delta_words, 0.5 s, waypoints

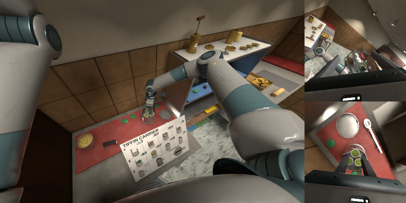R -8 678 507, 0 100 0, -20 0 -98, 46. L 10 -184 218, 97 24 2, 21 -77 -60, 128. Head -15 48. Camera 807, 0 75 67, 100 0 0

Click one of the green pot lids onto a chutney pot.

R up 11 tipaway 0 L right 0
